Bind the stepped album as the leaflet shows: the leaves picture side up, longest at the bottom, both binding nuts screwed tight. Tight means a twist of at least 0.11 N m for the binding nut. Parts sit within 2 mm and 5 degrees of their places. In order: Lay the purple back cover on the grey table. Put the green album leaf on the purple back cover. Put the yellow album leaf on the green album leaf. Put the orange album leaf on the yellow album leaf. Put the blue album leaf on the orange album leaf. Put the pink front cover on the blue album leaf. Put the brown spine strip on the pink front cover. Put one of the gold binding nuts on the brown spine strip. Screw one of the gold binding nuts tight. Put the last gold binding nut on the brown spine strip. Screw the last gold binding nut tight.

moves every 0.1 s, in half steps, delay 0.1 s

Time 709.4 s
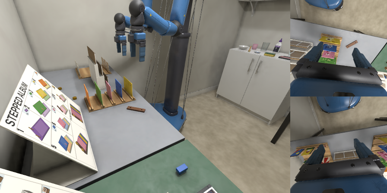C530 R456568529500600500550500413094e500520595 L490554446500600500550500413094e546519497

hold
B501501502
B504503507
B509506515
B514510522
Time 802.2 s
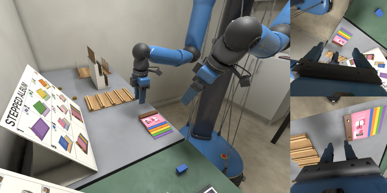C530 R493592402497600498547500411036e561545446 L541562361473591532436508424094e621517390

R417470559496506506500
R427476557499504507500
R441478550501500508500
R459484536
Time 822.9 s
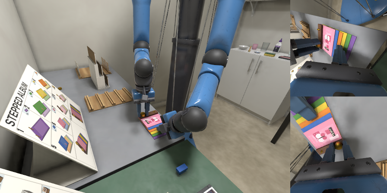C530 R499606390499600500404499471028e495545469 L518610371465571561535570438000e574542402

R499500498502412499500
R499500498500392500500
R499500498500386500500
R499500498500384500500
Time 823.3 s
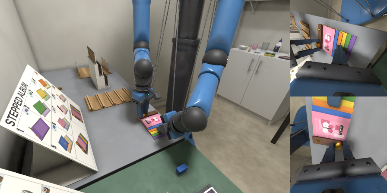C530 R499606390499600500445500416028e495545469 L518610371465571561535570438000e574542402

R499502498500384500500
R499502498500384500500
R501500497502382499500
R501500497502382499500
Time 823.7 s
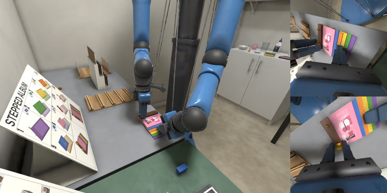C530 R499606390500600499531499405028e495545470 L518610371465571561535570438000e574542402

R499502498500384500500
R499502498500384500500
R499500498500384500500
R499500498500384500500
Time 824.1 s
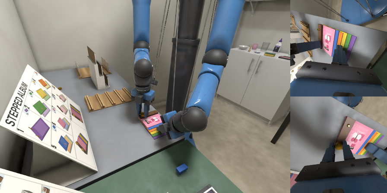C530 R499606390500600499593500464028e495545469 L518610371465571561535570438000e574542402

R499500498500384500500
R499500498500384500500
R499500498500382500500
R499502498501384502500
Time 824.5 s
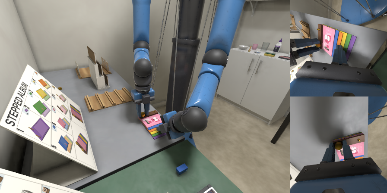C530 R499606390501600499587500550028e495545470 L518610371465571561535570438000e574542402

R499502498501384502500
R500500500500384500500 L501514502
R500500500500384500500
R499502498500384500500
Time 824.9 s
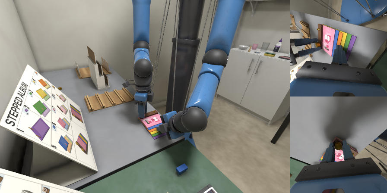C530 R499606390500600500516500599028e495545469 L518610371465571561535570438000e574542402

R499502498500384500500
R499500498500382500500
R499500498500382500500
R500500496500386500500
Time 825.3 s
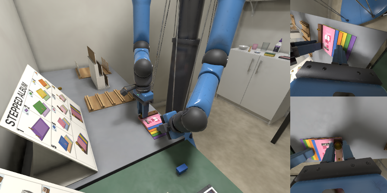C530 R499606390500600500433500574028e495545469 L518610371465571561535570438000e574542402

R501500497500404500500
R499500498500426500481
R499502498500458500500
hold
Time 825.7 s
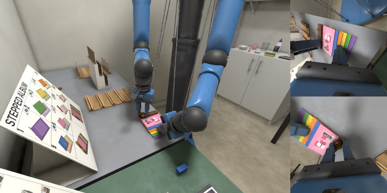C530 R499606390500600500402500518028e495545469 L518610371465571561535570438000e574542402

R499500498
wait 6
R497500497
hold
hold
R497500497500530500500
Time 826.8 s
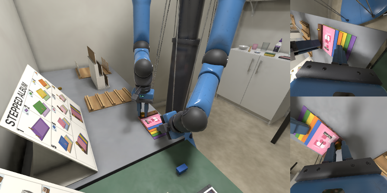C530 R499606390500600500401500516021e495545469 L518610371465571561535570438000e574542402

R498500496500562500500
R498500496500588500500
R497500497500608500500
R497500499500616500500
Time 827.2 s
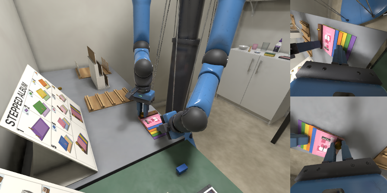C530 R499606390500600500416500554021e495545469 L518610371465571561535570438000e574542402

R497500499500618500500
R497500499502618499500
R497500499500618500500
R497500499500618500500
